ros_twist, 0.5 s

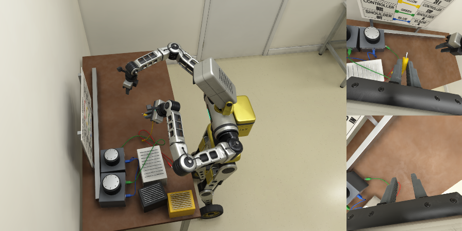R 527 -329 288, 15 -9 -98, -48 -87 0, 33. L 441 -37 411, 56 -37 -74, -30 -92 24, 12. Base. Camera 508 894 1704, -13 -57 -81, -99 16 5

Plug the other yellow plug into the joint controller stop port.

right_twist: {linear: {x: 0.000, y: 0.000, z: 0.000}, angular: {x: 0.00, y: 0.00, z: 0.00}}
right_gripper: {position: 0.033}
left_twist: {linear: {x: -0.020, y: 0.003, z: 0.010}, angular: {x: -0.04, y: 0.01, z: -0.02}}
left_gripper: {position: 0.000}
cmd_vel: {linear: {x: 0.000, y: 0.000}, angular: {z: 0.000}}
